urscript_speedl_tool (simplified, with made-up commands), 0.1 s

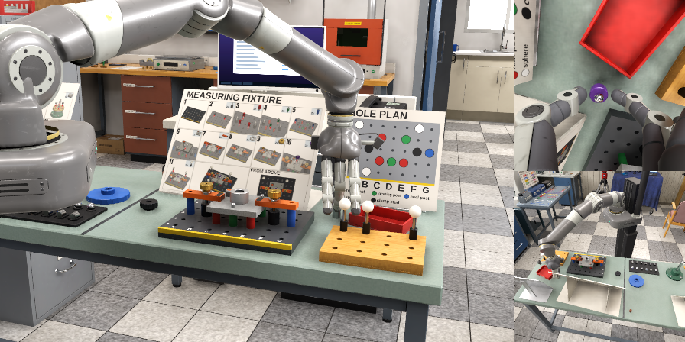R 193 414 1281, 0 100 -3, -5 -3 -100, 36, tips 0 -31 176, 30 125 157, 0 28 178, -30 124 157. Base. Camera 440, 0 26 97, 100 -1 0

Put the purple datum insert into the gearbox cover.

speedl(in_tool([0.000, 0.000, 0.000, 0.00, 0.00, 0.00]), a=5)
rq_move(205)
set_thumb([0.000, 0.052, 0.001])
set_index([0.000, 0.000, 0.000])
set_middle([0.000, -0.051, 0.001])
set_ring([0.000, 0.000, 0.000])
set_base([0.000, 0.000, 0.00])
